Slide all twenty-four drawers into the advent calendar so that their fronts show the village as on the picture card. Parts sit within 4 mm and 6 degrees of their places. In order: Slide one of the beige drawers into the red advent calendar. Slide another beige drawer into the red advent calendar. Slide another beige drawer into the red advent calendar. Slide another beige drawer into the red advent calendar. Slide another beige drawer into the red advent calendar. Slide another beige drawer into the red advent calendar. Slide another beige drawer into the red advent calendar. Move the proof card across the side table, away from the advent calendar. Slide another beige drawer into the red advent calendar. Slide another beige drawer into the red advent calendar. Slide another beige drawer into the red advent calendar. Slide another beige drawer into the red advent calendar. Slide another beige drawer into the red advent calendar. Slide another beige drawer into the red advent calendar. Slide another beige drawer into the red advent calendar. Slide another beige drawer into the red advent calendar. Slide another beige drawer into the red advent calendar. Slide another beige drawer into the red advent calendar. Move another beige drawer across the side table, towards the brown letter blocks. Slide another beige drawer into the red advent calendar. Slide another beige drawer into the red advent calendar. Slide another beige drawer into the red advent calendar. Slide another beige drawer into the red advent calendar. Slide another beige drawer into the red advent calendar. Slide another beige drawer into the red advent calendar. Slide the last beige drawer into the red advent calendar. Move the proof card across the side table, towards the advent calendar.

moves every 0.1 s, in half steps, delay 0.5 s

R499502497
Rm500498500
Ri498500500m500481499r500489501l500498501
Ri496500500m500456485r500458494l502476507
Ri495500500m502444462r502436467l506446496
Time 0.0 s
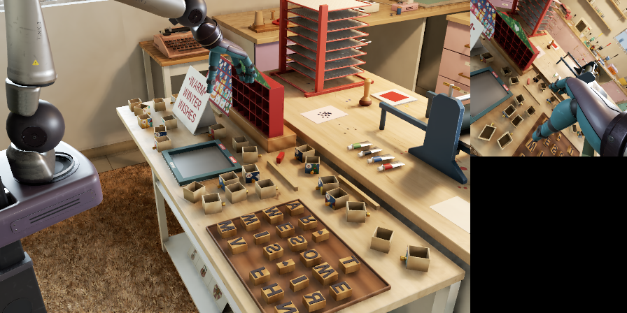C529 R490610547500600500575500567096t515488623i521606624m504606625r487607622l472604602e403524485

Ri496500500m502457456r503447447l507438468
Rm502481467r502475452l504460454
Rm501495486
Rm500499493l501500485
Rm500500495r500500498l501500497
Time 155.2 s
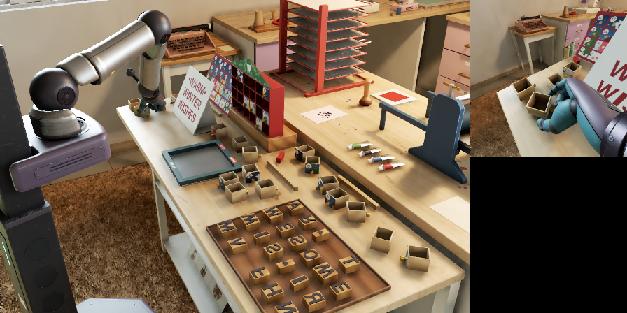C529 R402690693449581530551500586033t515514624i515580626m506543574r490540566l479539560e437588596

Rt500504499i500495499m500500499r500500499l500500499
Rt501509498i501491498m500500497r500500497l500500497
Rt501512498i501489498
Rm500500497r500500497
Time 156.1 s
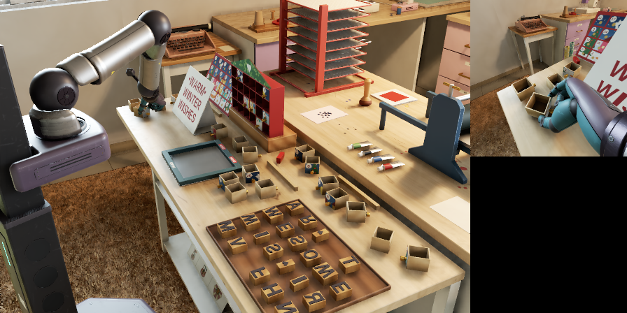C529 R402690693449581530551500586024t515519624i515573625m506543571r490540564l479539557e437588596

R499498497m500500497r500501497l500500498
R501488498
R501474498498502499500
R505458496500506500500t501511498m500501498r499501499l500501499
R505448491500510500500
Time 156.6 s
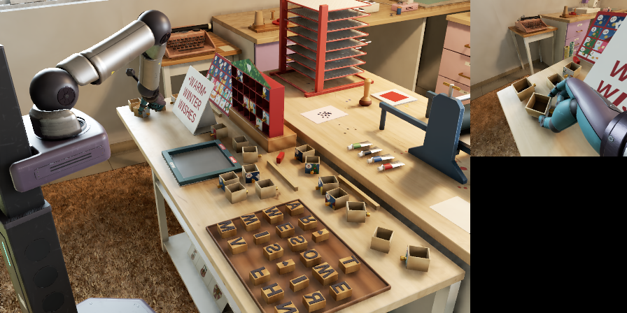C529 R402690693449581530551500586024t515519624i515573625m506543567r490540559l479540553e437588596

R509448482500518500500
R510454471500526500500m500501499r500501499l500501499
R515464458500534500500
R520472447500540500500
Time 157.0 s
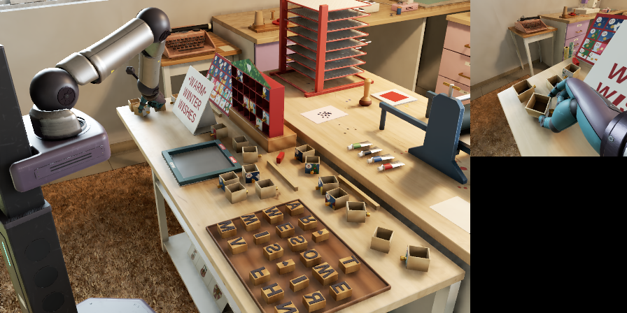C529 R403686693450581530552500585024t515519624i515573625m506544564r490541557l479540552e436584596

R527480438500544500500
R530484432500546500500
R535488430500548500500
R536492429501548498500
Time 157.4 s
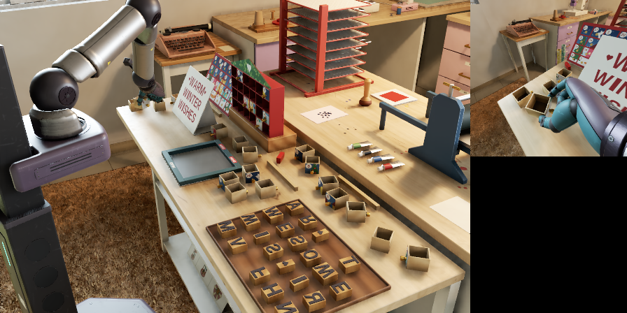C529 R404678690454581537563500578025t515519624i515573625m506545563r490542556l478542551e429572595

R540496426501548498500
R540498426500548500500
R542498427500546500500
R544498431500546500500
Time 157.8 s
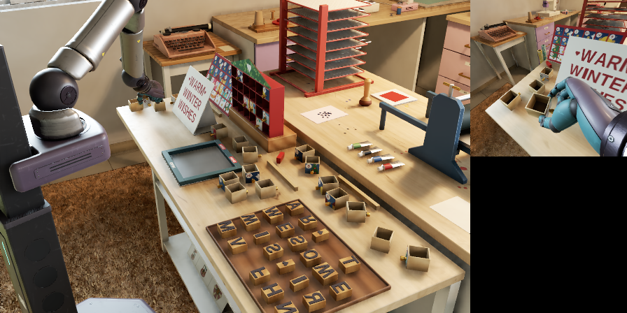C529 R409674680465580548581500559025t515519624i515573625m506545562r490542556l478542551e421562594

R547500434500548500500
R547502439500548500500
R547502439500548500500
R547502439500546500500
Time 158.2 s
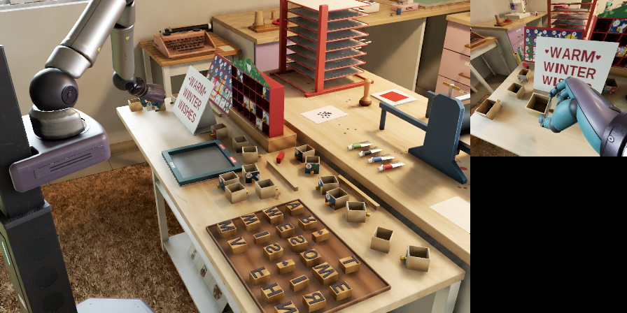C529 R417673668480580556594500534025t515519624i515573625m506545562r490542556l478542551e417557593

R550500438500546500500
R551500439500548500500
R554500442500548500500
R557500446500548500500
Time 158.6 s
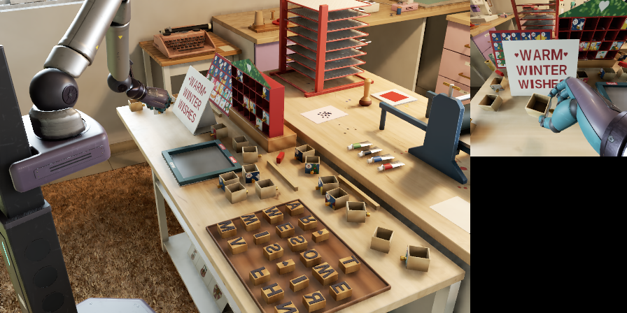C529 R425673658496580560600500507025t515519624i515573625m506545562r490542556l478542551e414555592

R560500448501546498500t502511499r500501500
R563500447500546500500
R565500448500546500500
R568500449500546500500
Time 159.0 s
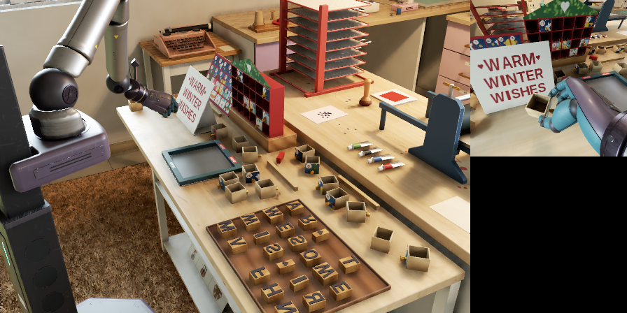C529 R434673648512580559598500480025t515519624i515573625m506545562r490542556l478542551e414555592

R572500451501546498500
R573502454501546498500
R575504458500546500500
R580504462500546500500
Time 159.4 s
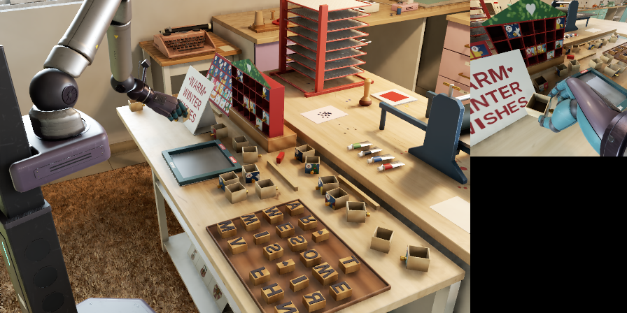C529 R445673639527580554589500454025t516519624i515573625m506545562r490543556l478542551e416555591

R582502467500544500500
R583500473500542500500
R583502482500538500500
R584504493501534498500
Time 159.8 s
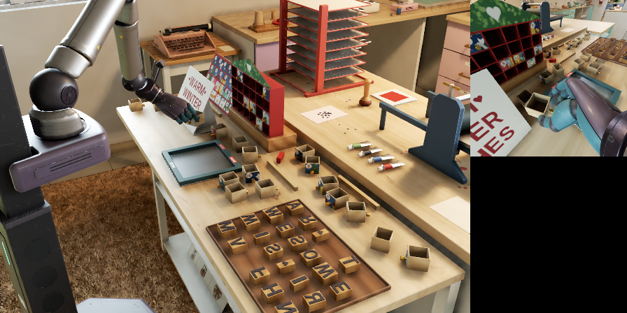C529 R458673631541579545573500432025t516519624i515573625m506545562r490543556l478542551e420556590

R583508509501526498500
R579510520501518498500
R572512530500512500500
R561510534
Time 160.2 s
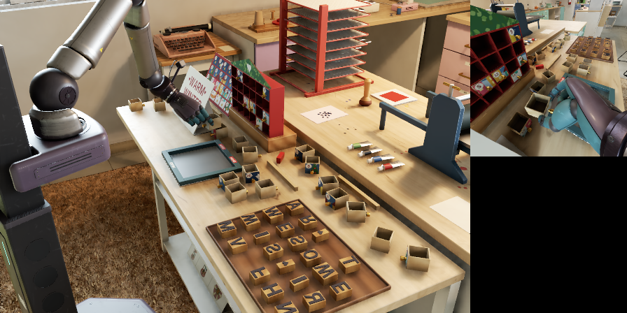C529 R472673626551580533554500416025t516519624i515573625m506545562r490543556l478542551e426559589

R553510533
R544510529
R536508525
R528506519
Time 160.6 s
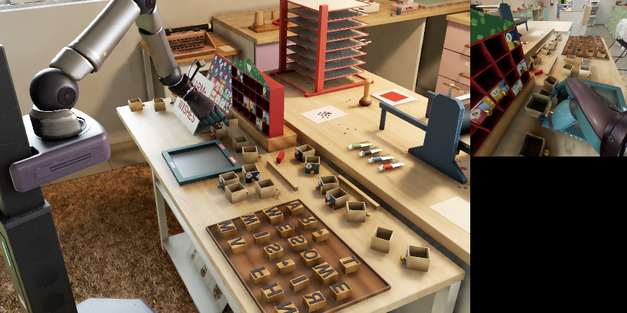C529 R486674628555579526543500410025t516519624i515573625m506545562r490543556l478542551e431566590

R517504511t500511498
hold
R502500501
hold
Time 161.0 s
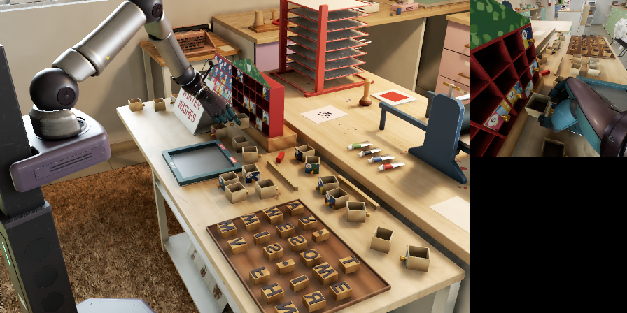C529 R494676634555580525542500409025t516519624i515573625m506545562r490543556l478542551e434572591

hold
hold
hold
R502502496501498498500
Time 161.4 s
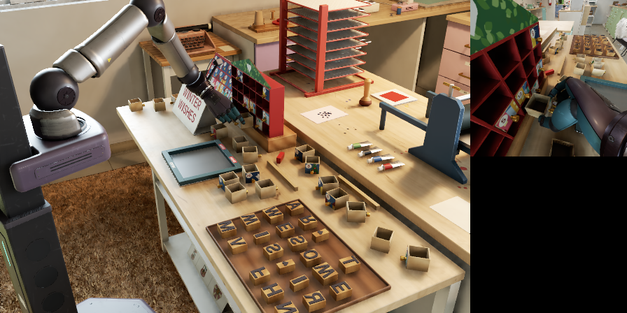C529 R497676635555579525542500409025t515519624i515573625m506545562r490543556l478542551e435574592

R505504496502496496500
R506504496504494497500
R505502498504494497500
hold
R502500496501496498500
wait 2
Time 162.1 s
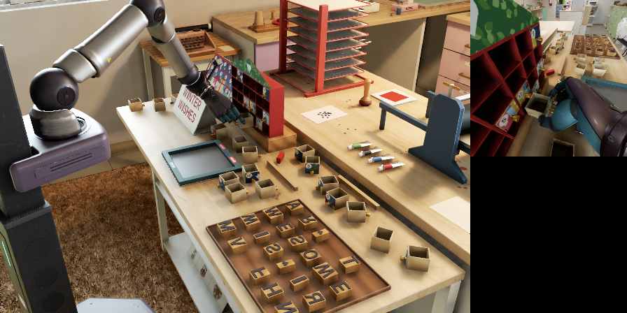C529 R497676635556579527543500410025t515519624i515573625m506545562r490543556l478542551e435574592

hold
R503500499
hold
R506502501
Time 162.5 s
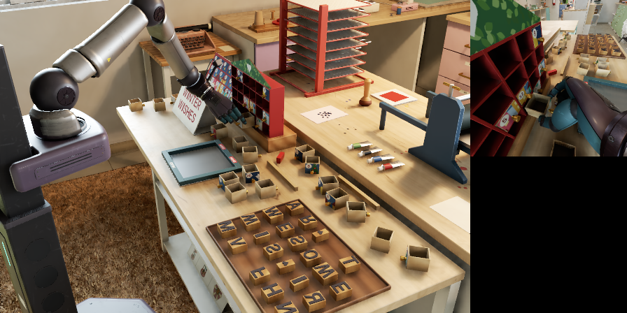C529 R498676635556578529546500411025t515519624i515573625m506545562r490543556l478542551e435573591

R506502501
R510502503
R513502502
R516502504
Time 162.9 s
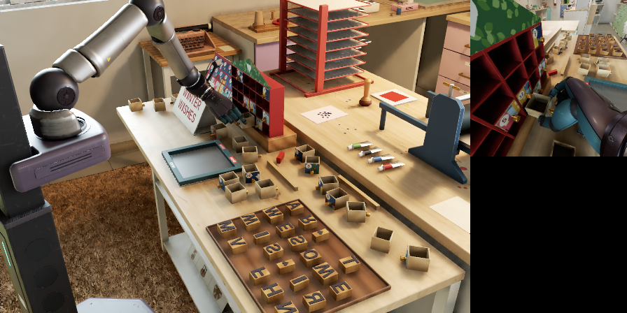C529 R498676635556578529546500411025t515519624i515573625m506545562r490543556l478542551e435573591

R518504505
R518502505
R518500505
R520498506
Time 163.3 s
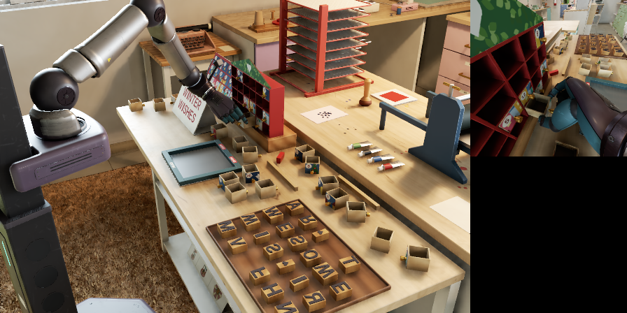C529 R499676636556578529546500411025t515519624i515573625m506545562r490543556l478542551e435574591

R520500506
R515502505
R508502502
hold
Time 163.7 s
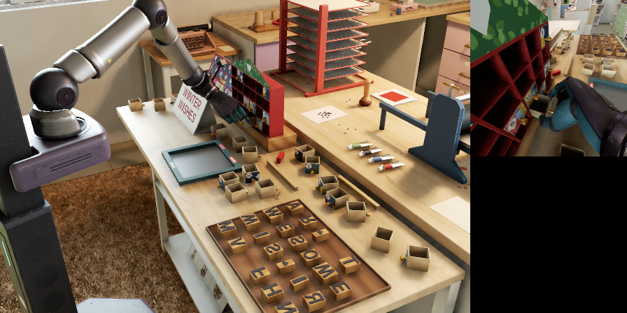C529 R502676637556578529546500411025t515519624i515573625m506545562r490543556l478542551e436576592

hold
Rt500509499i501492499
Rt500503500i500497500
Rt500499500i500501500
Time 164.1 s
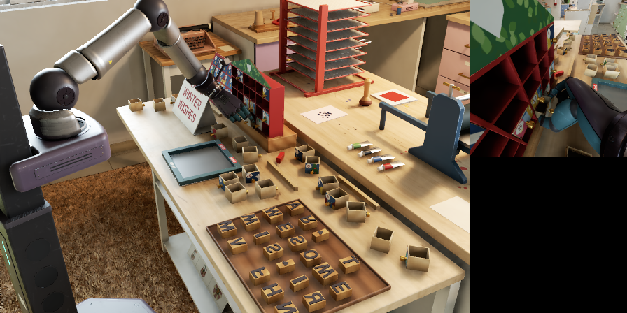C529 R505676639556578529546500411025t515519624i515573625m506545562r490543556l478542551e437577592

Rt500497500i500503500
Rt500495500i500505500
Rt500495500i500506500m500499505r500499502l500498504
Rt500497500i500504500m500498507r500498506l500499503
Rm500499508r500499505l501498506
R497500496m500499507r500499503l500499503
R492500494m500500505r500500502l500500503
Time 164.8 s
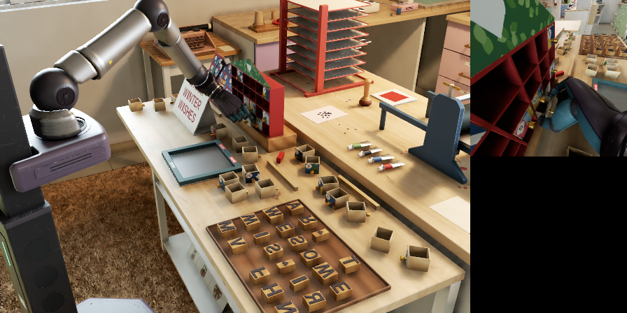C529 R505676639556578529546500411029t515517624i515576625m506545562r490543556l478542551e437577592

R485500490r500500502l500500502
R479502489r500500502
R476504490m500500501r500499504l501499502
R481504493t501505500i501495500m500500499r500499502
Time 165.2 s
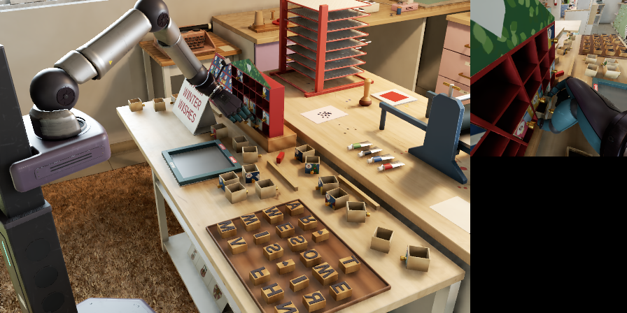C529 R505676639556578529546500411034t515513624i515580625m506544570r490541561l478540555e437577592

Rt500505500i500495500m500500501r500500502
Rt500512500i500488500l500500501
R501500498t500511500i500488500m500500501
R506500501t500511500i500488500
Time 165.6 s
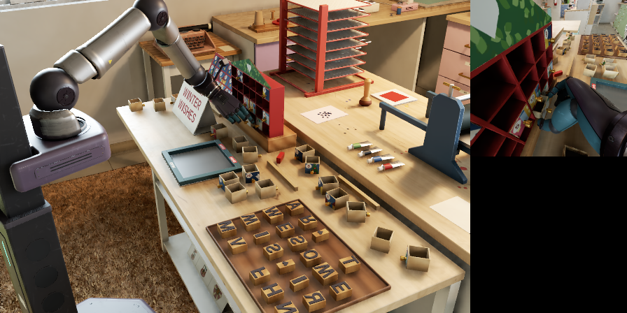C529 R502676638556578529546500411034t515513624i515580625m506543574r490541563l478540558e436576592

R512500504t500504500i500494500
R518500505t500504500i500497500
R520500506t500501499i500497499
R521500506t501506498i501493498m500500498r500500499l500500499
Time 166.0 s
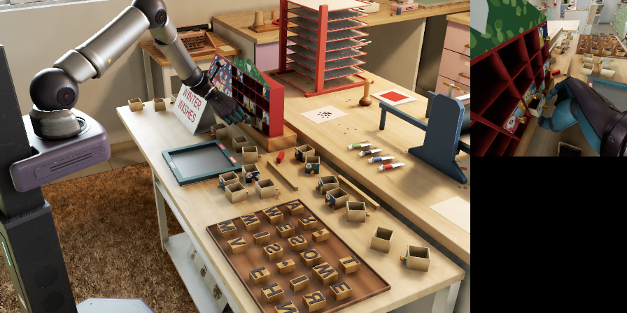C529 R501677637556578529546500411022t515521625i515572626m506543575r490540566l479539559e436575592

R520502506t500502499i500498499m500500499r500499500
R518502505t500505499i500496499m500500498r500500499
R512502504m500500497r500500497l501500497
R508502502t500502500i500498500
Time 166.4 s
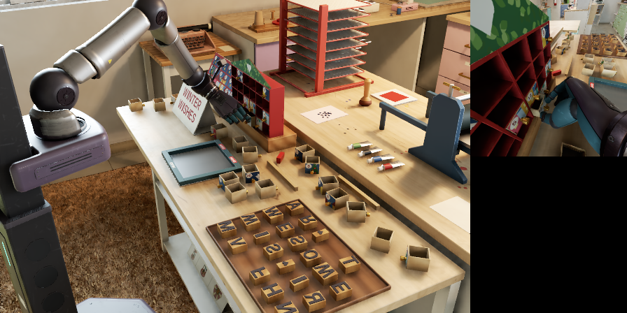C529 R503677638556578529546500411010t515528625i515564626m506543575r490540566l479539560e437576592

Rt500502500i500498500m500500497r500500497
R503500499t500497502i499506502m500500502r500500502l500500502
Rt500497501i499508502m500499503r500500502l500500502
Ri499509502
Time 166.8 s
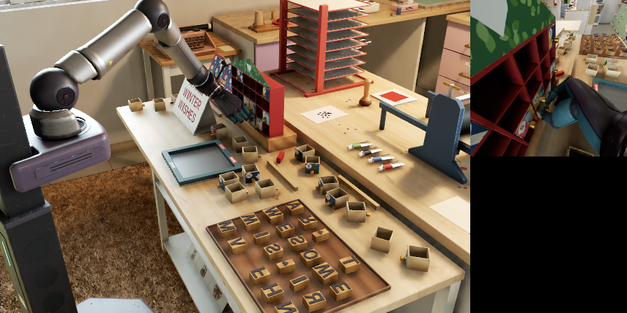C529 R506677639556578529546500411004t515532623i516559624m506543573r490540565l478539559e438578592

Ri499508501m500500502r500500502l500500502
R502500496t500501500i499506501
R493496487t500501500l500500501
R481492479500498500500t500498500i499505501
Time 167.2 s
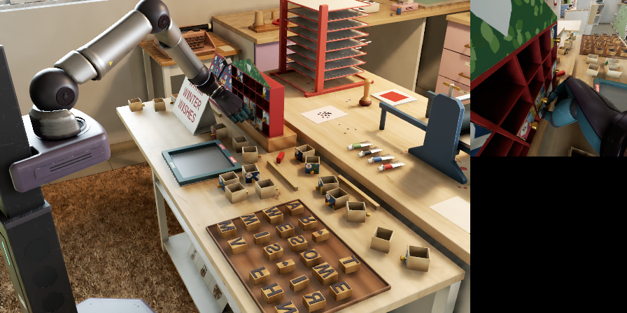C529 R506677639556578529546500411003t515533624i516558624m507543571r490540564l479539557e438578592

R465488471501494503500t500498500i500501500
R458484468502488505500t500495500
R461480467500482509500t500497500
R466478469500474513500t500496500i500502499
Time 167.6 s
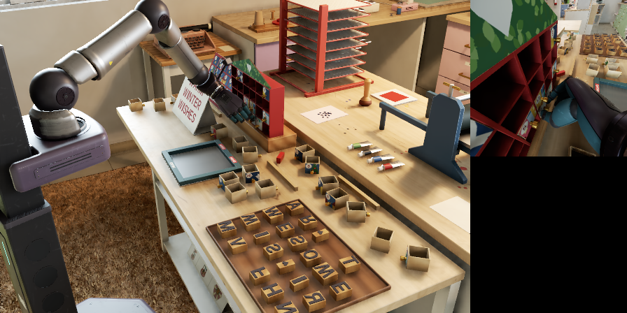C529 R506677640556578529546500411007t515532624i515564625m507543574r490540566l479539560e438578592

R471476474498468517500t500497500
R473474477500464518500t500496500i500503500
R474472480499460520500
R475470483496458521500t500497500i500503500
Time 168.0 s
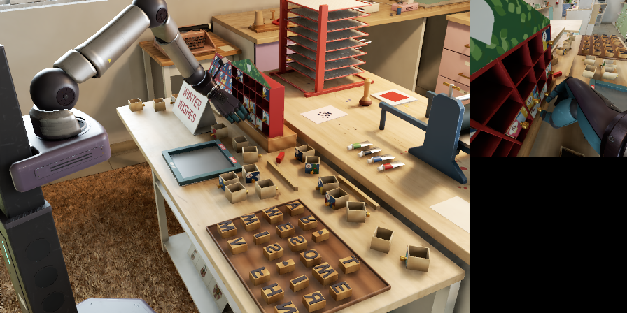C529 R501674635553579532550502413011t515529624i515566626m507543574r490540566l479539560e436570588

R479468485496456521500i500502500
R482468486496456521500t500498500i500502500
R485468486494456520500
R486468488492456521500t500498500i500502500
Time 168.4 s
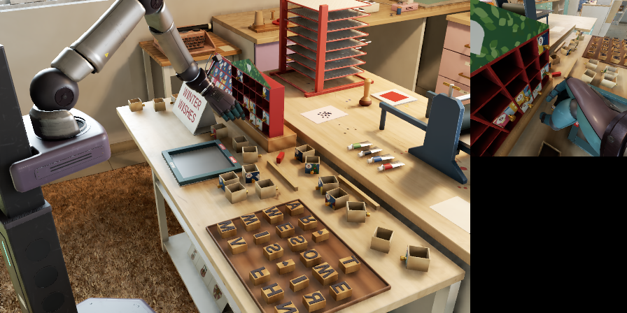C529 R495670632539583540564507424016t515525624i515569625m507543574r490540566l479539560e436559579

R483468489490456520500
R483466489490456520500
R483468489491456518500
R485468490489456517500i500501500
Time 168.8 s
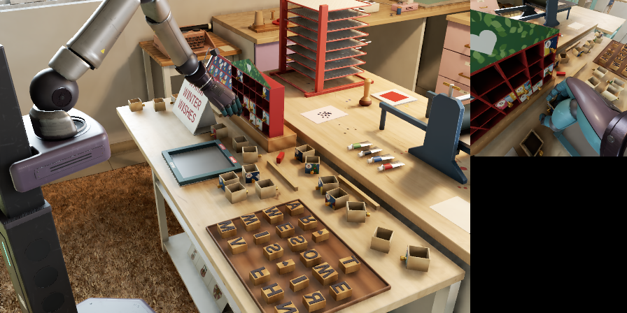C529 R491665630518587545580514442020t515522624i515571625m507543574r490540566l479539560e436551568

R486470493489456517500
R486470493486456518500t501499500
R484472492486454515500
R483472494484454514500t500499500
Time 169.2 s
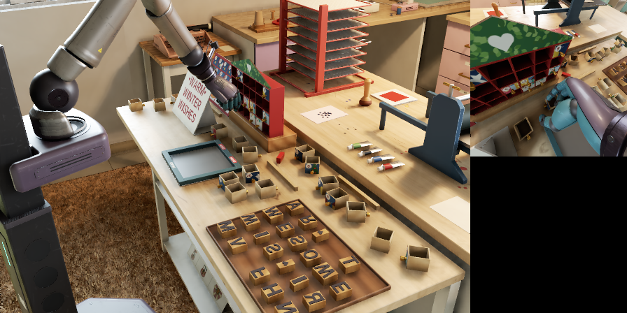C529 R487659628496591542590521463022t515521624i515573625m507543574r490540566l479539560e438547557

R482472495484454514500
R482472495484456514500
R482470495483458512500
R482470495484458510500
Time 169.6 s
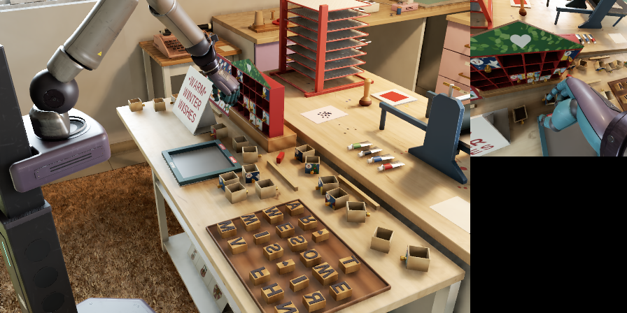C529 R484654627477592532595529485023t515520624i515574625m507543574r490540566l479539560e442548546

R481470497484460510500
R483472498485464508500
R486474497486466506500
R490474497487470504500
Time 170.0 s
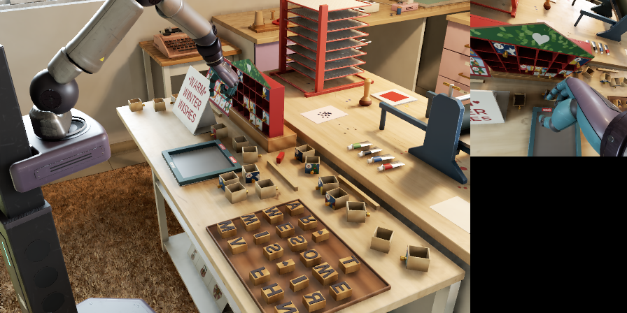C529 R481649626464592516593536506024t515520624i515574625m507543574r490540566l479539560e446551541

R494476499487472504500
R497476501489476504500
R503476504491480504500
R506472505492486503500
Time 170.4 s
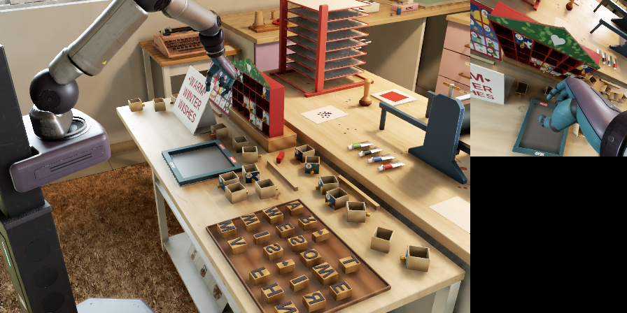C529 R478644625457590498588542523024t515520624i515574625m507543574r490540566l479539560e448553540

R511474505
R511478505498496499500
R507486504500498500500
hold
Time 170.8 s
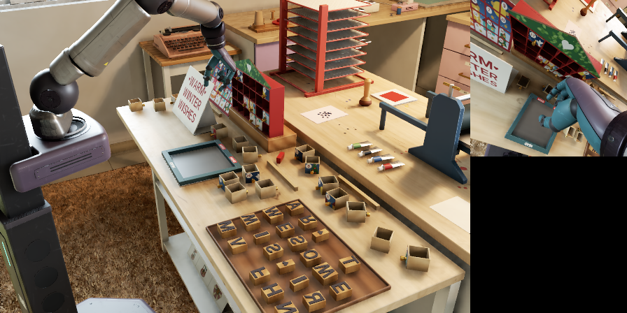C529 R477639624456589485582546534024t515520624i515574625m507543574r490540566l479539560e449554541

hold
hold
hold
R499502497
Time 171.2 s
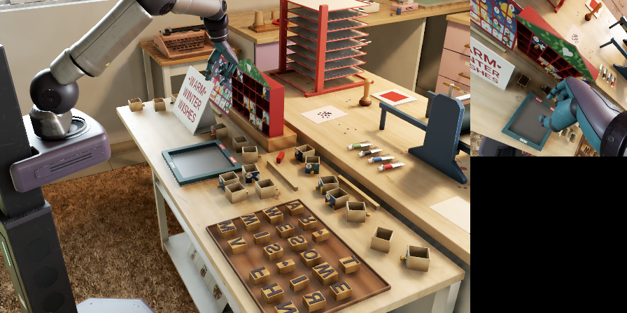C529 R479635625457588480580548536024t515520624i515574625m507543574r490540566l479539560e450555543

R498502499
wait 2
B500502500
B503509500
B506520500
B510533500
B513545499
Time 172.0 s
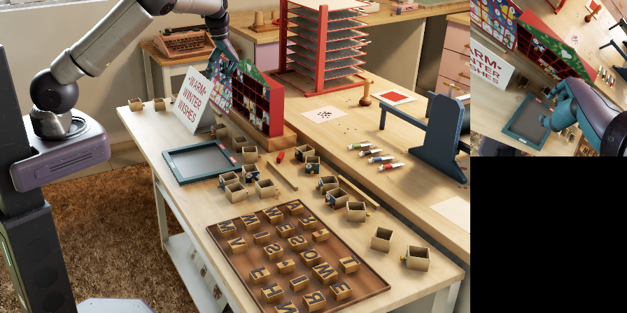C529 R479634626456588480580548537024t515520624i515574625m507543574r490540566l479539560e450555543

B516553499
B518558499
B518560500
B517559499
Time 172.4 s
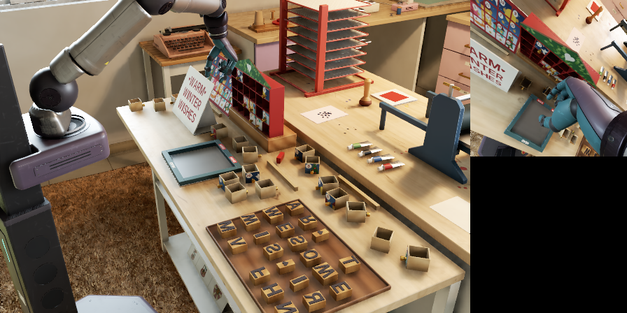C529 R476634632456588480580548537024t515520624i515574625m507543574r490540566l479539560e446555550

B516554499
B514547499
B512538500
B508526500
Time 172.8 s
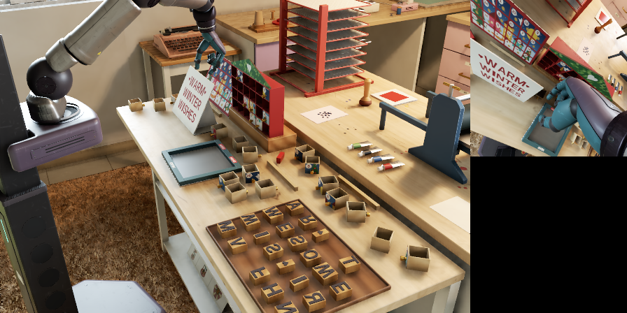C529 R465634656456588480580548536024t515520624i515574625m507543574r490540566l479539560e435555573

B504513500
hold
hold
hold
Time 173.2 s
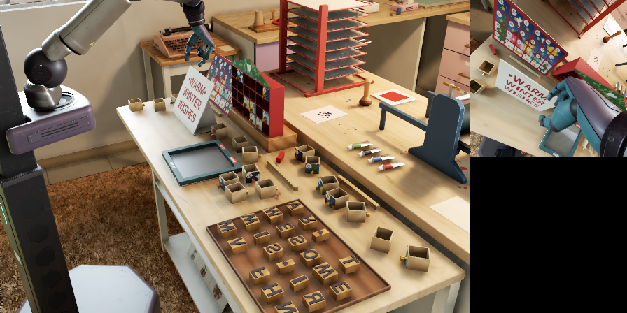C529 R456634676457588480580548536024t515520624i515574625m507543574r490540566l479539560e426555593

hold
hold
hold
hold
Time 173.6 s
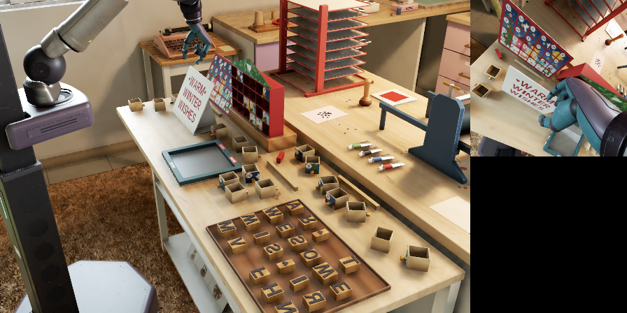C529 R455634678456588480580548536024t515520624i515574625m507543574r490540566l479539560e425555595

R507508504
R517516511
R527528518
R534536522t500501500i500499500
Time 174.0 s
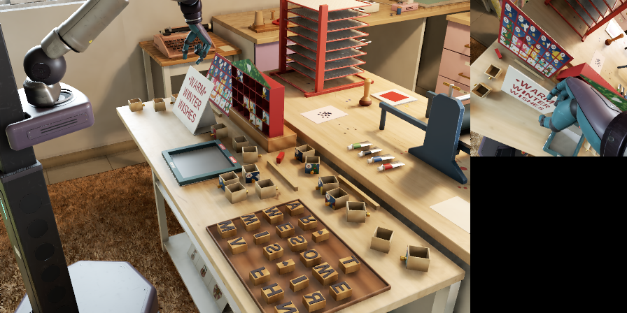C529 R454634679456588480580548536024t515520624i515574625m507543574r490540566l479539560e425555596

R536544523500498500500
R537550521
R528552516t500505499i500495499m500500499r500500499l500500499
R515552510t500502500i500498500m499500500r499500500l501500500
R503548504t500503500i500496500r500500499l500500499
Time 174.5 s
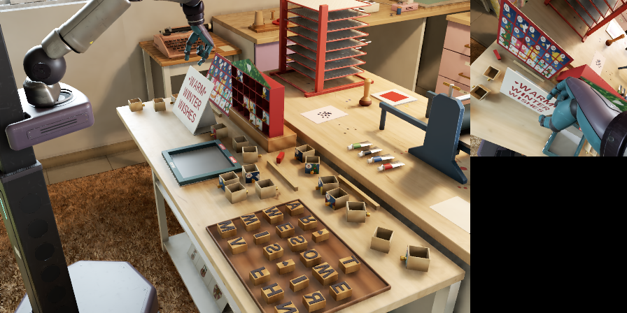C529 R458637681456588480580548536024t515520624i515574625m507543574r490540566l479539560e427559599

R494542499t500500501i500500501r500500501l500500501
R488534496t500503500i500496500r500500499l500501500
R488526496t500499500i499500500m500501501r500500501l500500501
R491516495
